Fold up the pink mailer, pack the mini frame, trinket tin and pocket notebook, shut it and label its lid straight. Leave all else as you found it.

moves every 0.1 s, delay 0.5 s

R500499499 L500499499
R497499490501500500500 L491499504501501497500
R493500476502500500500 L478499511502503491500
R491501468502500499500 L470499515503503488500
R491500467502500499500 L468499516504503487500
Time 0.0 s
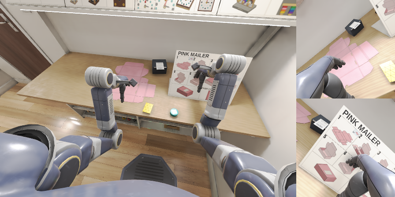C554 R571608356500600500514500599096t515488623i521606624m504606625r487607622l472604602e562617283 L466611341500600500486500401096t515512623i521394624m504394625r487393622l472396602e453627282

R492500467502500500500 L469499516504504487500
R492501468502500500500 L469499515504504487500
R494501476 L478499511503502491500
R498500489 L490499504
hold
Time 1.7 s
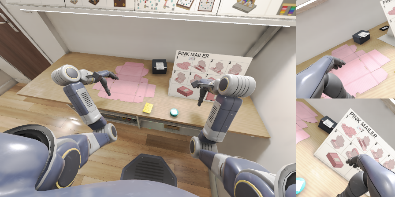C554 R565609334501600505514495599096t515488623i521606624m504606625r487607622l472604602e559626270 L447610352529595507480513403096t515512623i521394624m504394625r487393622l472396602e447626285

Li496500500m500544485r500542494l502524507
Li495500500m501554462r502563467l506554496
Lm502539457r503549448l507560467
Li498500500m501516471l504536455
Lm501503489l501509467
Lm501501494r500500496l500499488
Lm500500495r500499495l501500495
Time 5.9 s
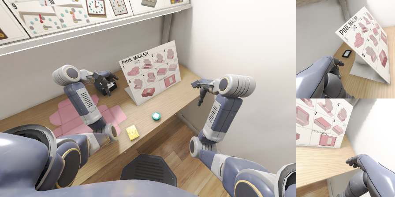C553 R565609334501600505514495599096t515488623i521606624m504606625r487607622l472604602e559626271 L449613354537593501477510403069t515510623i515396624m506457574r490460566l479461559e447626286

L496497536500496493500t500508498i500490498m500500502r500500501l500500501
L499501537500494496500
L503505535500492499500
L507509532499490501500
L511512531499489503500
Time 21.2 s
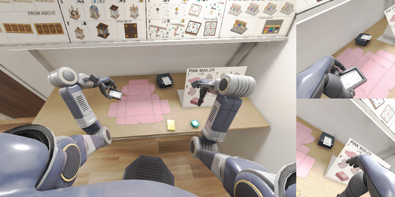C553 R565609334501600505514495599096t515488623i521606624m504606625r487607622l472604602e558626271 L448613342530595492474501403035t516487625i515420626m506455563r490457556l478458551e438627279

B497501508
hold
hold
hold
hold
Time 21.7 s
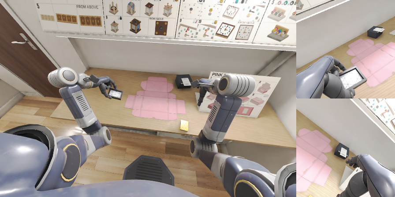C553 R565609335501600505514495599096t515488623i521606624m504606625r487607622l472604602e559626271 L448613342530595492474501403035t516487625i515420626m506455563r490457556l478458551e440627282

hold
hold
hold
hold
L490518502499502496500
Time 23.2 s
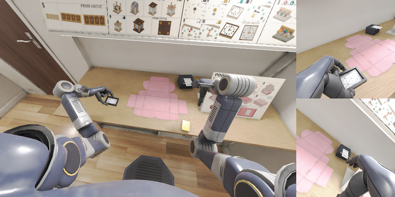C554 R565609334501600505514495599096t515488623i521606624m504606625r487607622l472604602e559626270 L433640345548586482465500406035t516487625i515420626m506455563r490457556l478458551e437629276

L499534499
L500526499
L500517499t501481497i501519497
L500508499t500493500i500507500
L500502499500500500500t500501500i500499500
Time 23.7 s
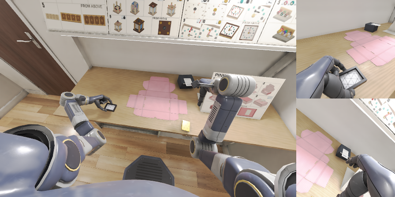C554 R565609334501600505514495599096t515488623i521606624m504606625r487607622l472604602e559626270 L425663347556580477461501408035t516487625i515420626m506455563r490457556l478458551e433628278

Lt500502500i500498500
Lt500503500i500497500
Lt500504500i501497500
Lt499512500i500488500m500501505r500501502l501502504
Lt499514499i500487499m500500506r500502506l500501503
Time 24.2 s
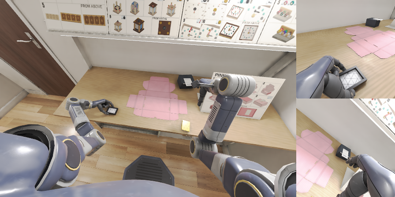C554 R565609334501600505514495599096t515488623i521606624m504606625r487607622l472604602e559626270 L425671347555580477461501408037t516488625i515418626m506455563r490457556l478458551e433628278

Lt499513499i500493500m500500506r500501504l501502506
Lt500505499i500499500m500501505l500501503
L501496499t500499500m500501504r500500502l500500503
L500485500t500496501m500501503l500500502
L501472501501500502500m500500502r500500502
L504461501504500508500r500500502l501500502
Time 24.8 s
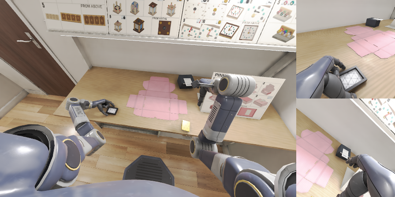C554 R565609334501600505514495599096t515488623i521606624m504606625r487607622l472604602e559626270 L425671347555580477461500408057t515502624i515405625m506455568r490459560l478460554e433628278

L511456500507500513500
L525462503507500510500r500500502
L538473506507501505500
L544479509507501502500r500501501
L542482510506501501500
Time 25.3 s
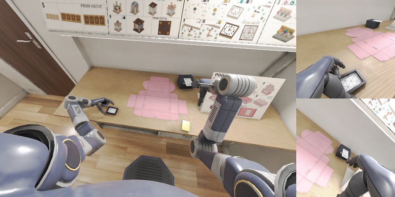C554 R565609334501600505514495599096t515488623i521606624m504606625r487607622l472604602e559626270 L425663348553582478461501408056t515502625i515405626m506456574r490459563l478461558e434628277

L526489506r500501501
L509496501
hold
hold
L499500499501500500500
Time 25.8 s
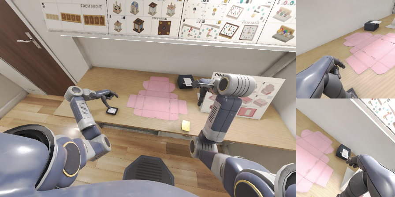C554 R565609334501600505514495599096t515488623i521606624m504606625r487607622l472604602e559626270 L442646352541591490460508409056t515501625i515405626m506456574r490459566l479460559e442631272

hold
L500499499i500499500
Lt500503500i500497500
Lt500507499i500493499
Lt500509498i500492498
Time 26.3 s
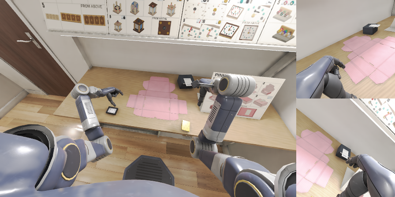C554 R565609334501600505514495599096t515488623i521606624m504606625r487607622l472604602e559626270 L446645353540591491460509409056t515501625i515405626m506456574r490460566l479460559e442631271

Lt500508498i500493498
Li500496499
hold
hold
hold
hold
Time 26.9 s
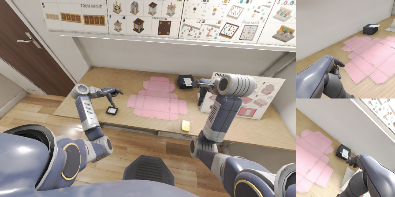C554 R565609334501600505514495599096t515488623i521606624m504606625r487607622l472604602e559626270 L446645353540591492460509409068t515509624i515397624m506456574r490460566l479460559e442632271

hold
Ri498500500m500487500r500495501
Ri496500500m500461491r500472499l501485506
Ri495500500m501445468r501441477l505454502
Rm502456454r502443452l507438477
Ri498500500m502480462r504470449l505456453
Rm501495481l502485461
Rl501500480
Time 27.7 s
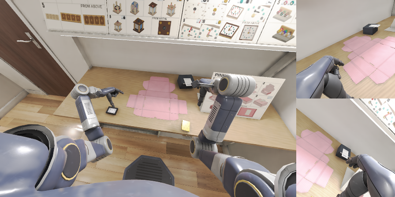C554 R565609334501600505514495599093t515488623i519606624m504587624r487596623l472600604e559626270 L446645353540591492460509409073t515513623i515394624m506456574r490460566l479460559e442632271

hold
Rr500500499l501500498
Rl500500499
Rt500501500i500499500
R490508499500498500500t500505502i500495502l500500499 L510501505500501499500
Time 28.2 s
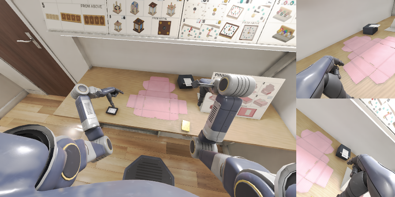C554 R565609334501600505514495599071t515488623i515605624m506544575r490540567l478539562e559626270 L446645353540591492460509409073t515513623i515394624m506456574r490460566l479460559e442632271

R474521499500494500500t500524504i500476504m500500497r500500498l500501498 L526504513500501498500
R464529499501492500500t500507502i500492502m500500499r500500499l500500499 L535504517500501497500
R463530499501492500500t500509501i500491501m500500498r500500498l500500499 L537503517501501497500
R463530499501492500500t500494499i500507499m500500502r500500501l501500501 L538503517501501497500
R463531499501492501500t500510501i500490501m500500499r499500500l501500500 L539504518501502497500
R463531499500491501500t500496498i500503498m500500501r500500502l500500501 L539504519501502497500
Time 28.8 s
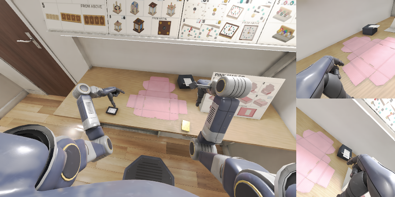C554 R560613334501600505510495599058t515496625i515596626m506543574r490540565l478539559e557628266 L451646356542590491459510409073t515513623i515394624m506456574r490460566l479460559e443631272

R461531499500491500500t500497498i500503498m500500501r500500501 L539504519501501497500
R460530499501492500500t500499497i500505497 L539504519501501497500
R461530500501492501500t500501499i500498497 L539504518501501497500
R462531500501492501500t500504497i500494494 L539503517501501497500
R464531499501492500500t500506493i500494493 L539503518501501497500
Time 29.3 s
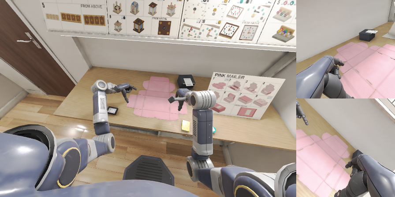C554 R539631334500600505493495600045t515505626i515587627m506543573r490540565l479539559e553633251 L473648366546588490456513411073t515513623i515394624m506456574r490460566l479460559e446630277

R465532499501492500500t500505493i500495493 L538506519501501497500
R465533499501492501500t500503494i500496493 L536510518501501497500
R468536500500494501500t500506494i500496498 L527520513501501498500
R473539501500497500500t500513497i501489499m500500498r500500498l501500498 L514532506
R482530501501499500500t500502495i500500497m500501500r500500501l501500500 L505529502
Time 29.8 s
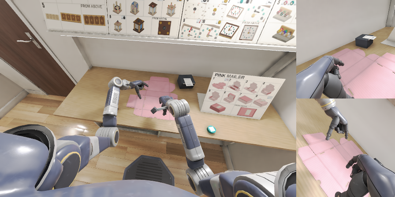C554 R517648335499600506478494597043t515506621i515585619m506543574r490540566l478539560e552634243 L495650377551585489455516412073t515513623i515394624m506456574r490460566l479460559e451626285

R492513499t500505500i500495498m500500499r500500499l500500499 L501513499
Rt501512498i502488496m500500497r500500497l500500498
Rt500497498i500504499m500500501r500500501l500500501 L500499498
Rt500492498m500500502r500500502
R501499500
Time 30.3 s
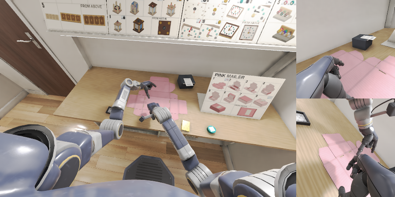C554 R501667335498600506469494595027t515517613i516576613m506544573r490540565l479539559e552635243 L507663383553584488454517413073t515513623i515394624m506456574r490460566l479460559e455622291

Ri499503500
R501499501 L499499500
hold
hold
hold
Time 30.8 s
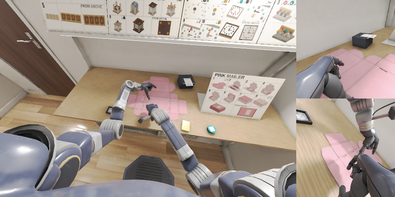C554 R501668335498600506469493595033t516514610i516580611m506544574r490540566l479539560e552635242 L507663383553584489454518413073t515513623i515394624m506456574r490460566l479460559e455622291

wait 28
R500501499 L501501499
R500508499 L500510498
R499515498 L500518497500500499500
R499515499 L500519498
R500512500 L501515499
R501506504 L500512498t498498501
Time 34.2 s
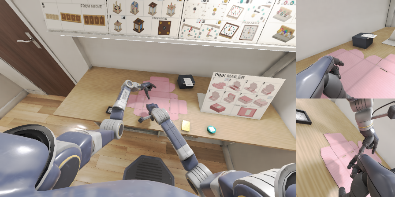C554 R501668336498600506469493595034t516513610i515581611m506544574r490540566l479539560e552635243 L507664383553584489454518413073t515513623i515394624m506456574r490460566l479460559e455622291

R502502508 Lt495496501
R503502509 L502510495
R503502507t499500501 Lt492496501
R502502504 Lt491496501
R502501503 Lt490496501
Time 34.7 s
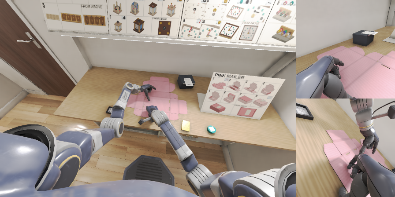C553 R501674337498600507469493595034t516513610i515581611m506544574r490540566l479539560e552635243 L507670385554583488454517413074t520514622i515394624m506456574r490460566l479460559e455621294

R502498503t497502500 Lt490496501
R503494502503500501500 Lt489495500
R503491501509500503500
R503490500514500505500t496503499 Lt487493501
R503490500516500505500
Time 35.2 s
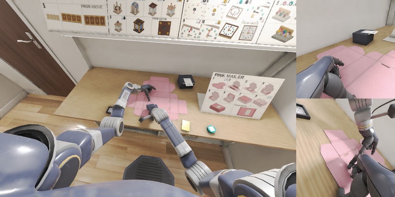C553 R501674340498600506469494595036t517511610i515581611m506544574r490540566l479539560e552634246 L507670385554583488454517413074t519514623i515394624m506456574r490460566l479460559e455620295

R503490500518501505500t495504498 Lt486493501
R502490500518501506500 Lt486493501
R501490500518500506500t497503500i500499500
R502490501515500505500t500506500i501496500m500500499r500500499l500500499 Lt486493500
R500494499510499503500t502508500i501491498m500500497r500500497l500500497
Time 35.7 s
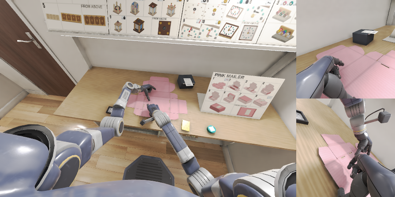C553 R502671340492597523470476592036t517511611i515581611m506544574r490540566l479539560e553635237 L507669385554584487454516412074t518514623i515394624m506456574r490460566l479460559e455620295

R500493502t503501496i501498496m500500501r500500501l501500500 Lt485493500
R501491505t501502499i500498499m500499500r500500501l501500500 Lt484492500
R502489509499500500500t502512494i502489495m500500498r500501498l500501499
R503489512497500499500t500502498i500496499m500500501r500500501l500500501
R503489515496500498500t500499499r500500501 Lt484491500
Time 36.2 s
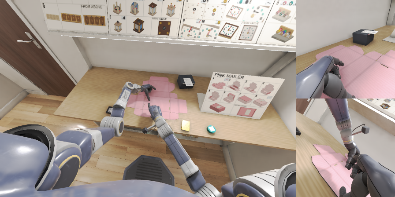C553 R502666340484586549474448582027t515517611i516576611m506544573r490540565l478539559e555634226 L507669385554583487454516412073t518514623i515394624m506456574r490460566l479460559e455620295

R503490517495500498500t500497501m500500502 Lt483491500
R503495519494500499500i500502501
R502499519494500499500 Lt484491500
R501500512 Lt485491501
R500500503499500499500 Lt486491501
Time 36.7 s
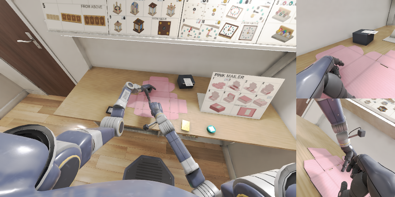C553 R503660346485587547473451583019t516522606i517570607m506543574r490540566l479539559e554635231 L507669385554583487455515412073t517513623i515394624m506456574r490460566l479460559e455620295

Lt487491501
hold
Lt486491501
hold
R500501500
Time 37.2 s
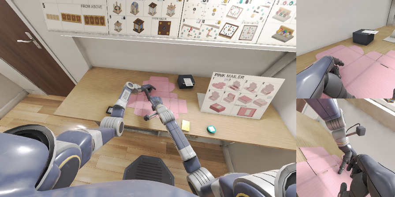C553 R504659352487591540472458586020t516522607i517572608m506543574r490540566l479539560e553635240 L507669385553584487455515412073t517513623i515394624m506456574r490460566l479460559e455620294

R499502500 Lt485491501
hold
Lt484491501
hold
hold
Lt483491500
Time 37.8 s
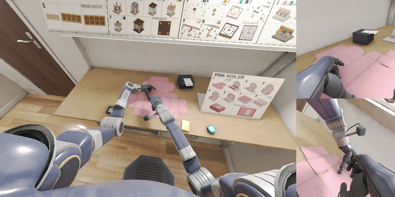C553 R504660352487591540472458586020t516522607i517572608m506543574r490540566l479539560e553635240 L507670385553584487455515412073t518513623i515394624m506456574r490460566l479460559e455620294

hold
hold
Lt483490500
hold
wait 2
Lt484490501
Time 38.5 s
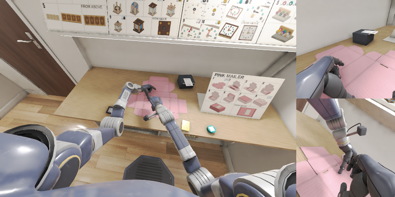C553 R504660352487591540472458586020t516522607i517572608m506543574r490540566l479539560e552635240 L507669385553583487455515412073t516513623i515394624m506456574r490460566l479460559e455620295

Lt485490501
hold
R500500500
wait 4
Lt483490500
hold
hold
Lt483489500
hold
Lt482489500
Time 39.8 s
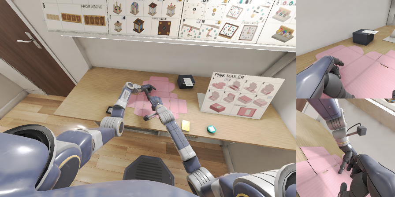C553 R504660352487591540472458586020t516522607i517572608m506543574r490540566l479539560e553635240 L507669385554583487455515412073t517513623i515394624m506456574r490460566l479460559e455620295

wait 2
Lt483489500
Lt484490500
Lt485490501
hold
Lt487490501
R500500500
R499503493496500499500t499494500i499506500 Lt486490501
R496511477485499495500 Lt485490501
R493519467478499493500
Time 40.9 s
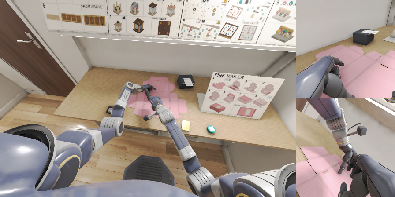C553 R504660352487591540472458586020t516522607i517572608m506543574r490540566l479539560e552635240 L507669385553584487455515412073t517513623i515394624m506456574r490460566l479460559e455620295

R493524471478499493500t499495503i499504503
R495527481482499494500
R498524492489500496500t500497502
R499517500495500498500 Lt484491500
R501507505
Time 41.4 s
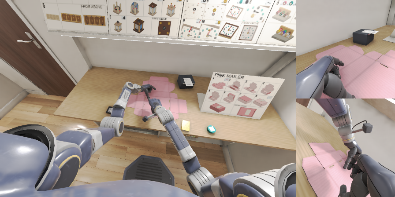C553 R502666341493598518469481593029t516517607i516578608m506543574r490540566l479539560e552635241 L507669385553584487455515412072t517512623i515394624m506456574r490460566l479460559e455620295

R501503507 Lt483491500
R502502508
R502502506i500503501
R502502505502500500500
R502501504505500501500t498502500 Lt485492500
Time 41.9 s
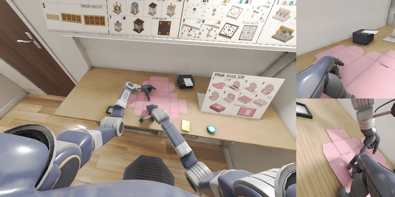C553 R501675338498600504468496595033t515513610i515579610m506543574r490540566l479539560e551634246 L507669385553584487455515412073t517513623i515394624m506456574r490460566l479460559e455620295

R501498503508500503500t497503500i499501501 Lt486492500
R501496502510500504500t496504500i499500500
R501494502511500504500i500499500 Lt486492500
R502493502511500503500t496505499 Lt487492500
R502492502510500503500t496505498
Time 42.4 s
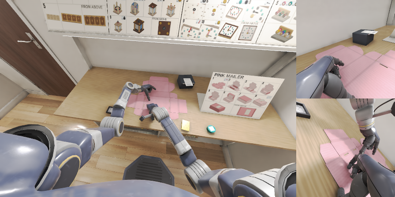C553 R502674341498600506468494594037t518511610i516581611m506543574r490540566l479539560e551634247 L507669385553584487455515412072t516512623i515394624m506456574r490460566l479460559e455620295

R501492502510500503500t496505498 Lt488493500
R501492502511500504500
R502494501510500503500t497505498 Lt490494500
R502495502506500502500 Lt491495500
Rt498504498 Lt492495500
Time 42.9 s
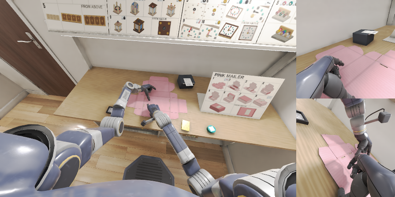C553 R502672340492597523468476592035t516511611i515581611m506543574r490540566l479539560e553635237 L507669385553584487455515412072t516512623i515394624m506456574r490460566l479460559e455620295

Rt498504498 Lt494496500
Lt496496501
Lt498495501
Lt495494501
Lt498494501
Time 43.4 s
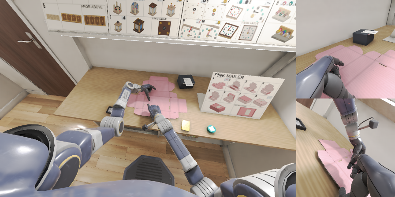C553 R502670340488593534470464588034t515513610i515581611m506543574r490540566l479539560e554635232 L507669385553584487454516412071t517511623i515394624m506456574r490460566l479460559e455620295

Lt496493501
Lt494492501
Lt494493501
Rt501499501
Rt502497502
Lt493495501
